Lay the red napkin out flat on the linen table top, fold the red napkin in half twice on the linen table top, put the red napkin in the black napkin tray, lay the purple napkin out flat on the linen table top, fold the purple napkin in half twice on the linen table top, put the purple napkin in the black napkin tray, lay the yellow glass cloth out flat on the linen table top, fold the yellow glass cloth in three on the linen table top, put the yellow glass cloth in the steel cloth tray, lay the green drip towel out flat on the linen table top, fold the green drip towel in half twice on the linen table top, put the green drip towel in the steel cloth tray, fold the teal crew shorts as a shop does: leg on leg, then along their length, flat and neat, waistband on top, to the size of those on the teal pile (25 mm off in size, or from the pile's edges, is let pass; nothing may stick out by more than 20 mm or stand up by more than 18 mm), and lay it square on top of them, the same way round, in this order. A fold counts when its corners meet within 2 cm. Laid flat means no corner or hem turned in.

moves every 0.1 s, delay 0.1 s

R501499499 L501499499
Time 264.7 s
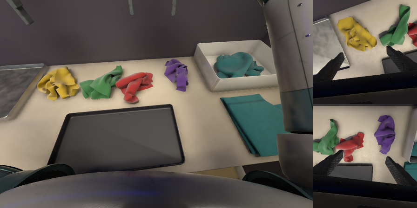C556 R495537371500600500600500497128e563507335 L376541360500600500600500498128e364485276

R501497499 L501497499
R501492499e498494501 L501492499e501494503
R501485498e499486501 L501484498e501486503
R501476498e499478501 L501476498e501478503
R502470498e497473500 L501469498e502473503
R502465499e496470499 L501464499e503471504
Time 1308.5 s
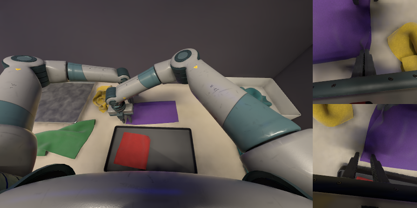C556 R452671332503600501600497507035e526566337 L455670367501600501400501493002e385568330

hold
hold
R501503499500500500495
R502502499500500500491
hold
R503503499500500501493
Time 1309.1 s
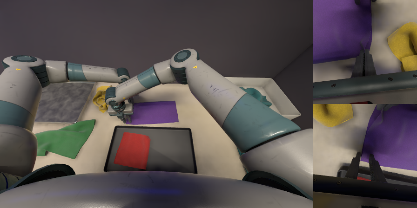C556 R452671332503600501600497507026e526566337 L455670367501600501400501493002e385568331

R504502499
R505502499500500501494
R505503499
R505503499500500500496
R505503500
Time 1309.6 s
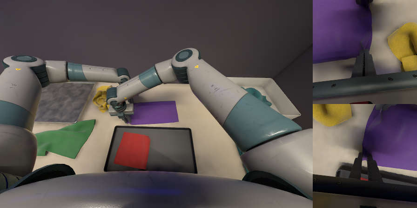C556 R453670332502600501600498507014e527566338 L455670367501600501400501493002e385568331

R505503500499501500495
R506503500
R505503499500500500495
R506503499
R506503499
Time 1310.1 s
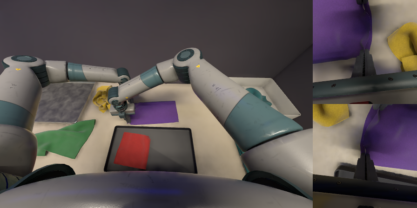C556 R454670333502600501600498507002e529566338 L455670367501600501400501493002e385568331

hold
hold
hold
R503502499
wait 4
R503501499 L500501498
R503499499499500501500 L500499498
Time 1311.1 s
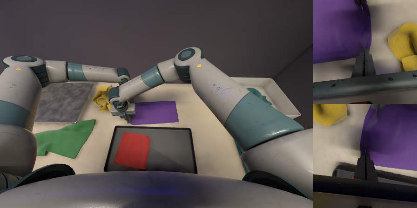C556 R455670333502600501600498507002e530566339 L455670367501600501400501493002e385568331

R503496499 L501497498499500501500
R502493499500500502500 L501494498
R502490499 L502490499500500501500
R502488499 L502488499
R503486499500500501500 L503485499e502490503
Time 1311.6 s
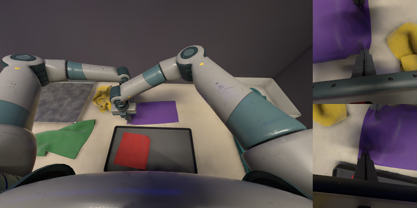C556 R456668332501600501600499507002e532564339 L455669366500600500400500493002e386567330

R504485499 L505484499
R505486499 L505485499
R505488499 L505489499
L503492499
hold
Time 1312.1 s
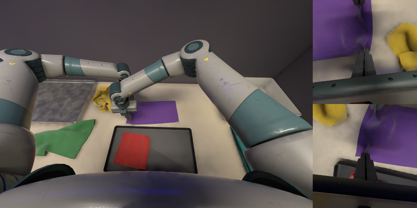C556 R457663332500600501600500507002e534560340 L456663366500600500400500493002e386562331

hold
R501499499
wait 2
R500502499 L500501499
R499505499 L500503499
R498510498 L499506499
R498513498 L498507499
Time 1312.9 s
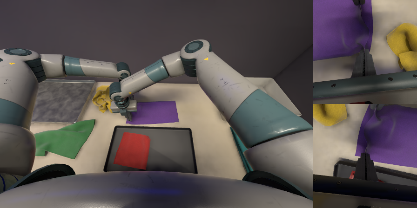C556 R457663332500600500600500507002e534560340 L456663366500600500400500493002e386562331

R498514498 L498507499
R499513499 L498505499
R499511499 L499504499
R499509499
R499507499 L500501499
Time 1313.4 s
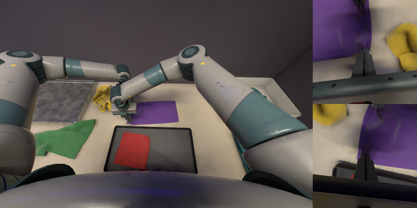C556 R456668332500600500600500507002e532564339 L455666366500600500400500493002e386564331

R500504499
hold
R500503499
hold
hold
R500503499500500501515
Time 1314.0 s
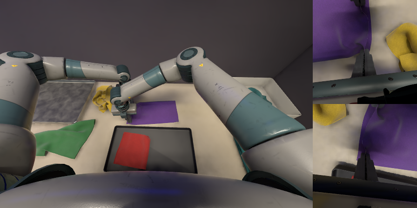C556 R455670332500600500600500507002e531566339 L455666366500600500400500493002e386564331

R499503499500500501514
R499503499
R498503499500500500505 L501499499
R496503499
R495503498500500501510
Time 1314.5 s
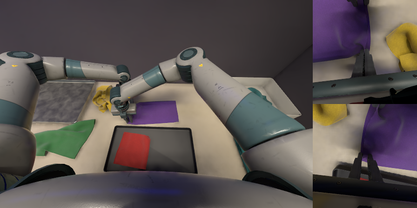C556 R455670332500600500600500507018e531566339 L455666366500600500400500493002e385564331

R496503499
R496503499500500501506
R496503499
R496503498
R496503498
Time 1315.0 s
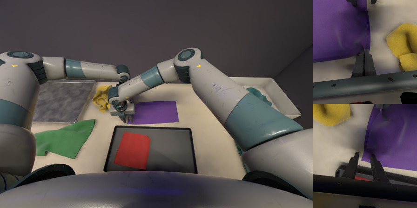C556 R453670332501600500600499507035e529566338 L455666366500600500400500493002e386564331

hold
R498503499
hold
hold
hold
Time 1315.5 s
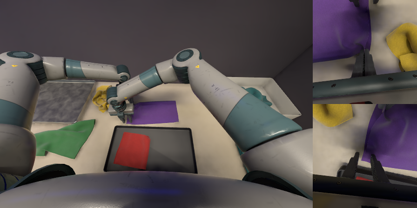C556 R452670332501600501600499507035e528566338 L455666366500600500400500493002e386564331

R500503499500500500500
R500503498500500498500
R500503498500500497500
R501503498500500497500
hold
hold
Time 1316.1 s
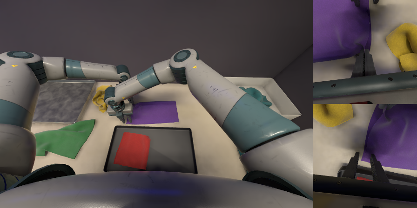C556 R452670332504600501600496507034e526566337 L455666366500600500400500493002e386564331

hold
R501503499500500500496
R502502499500500500491
R503502499
R504502499500500500494
R505502499
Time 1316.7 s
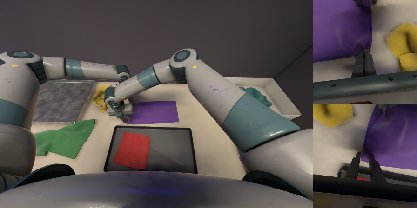C556 R452670332504600501600496507026e526566337 L455666366500600500400500493002e386564331

R505502499500500500495
R505502499
R505502499500500500493
R506502499
R506502499500500500495
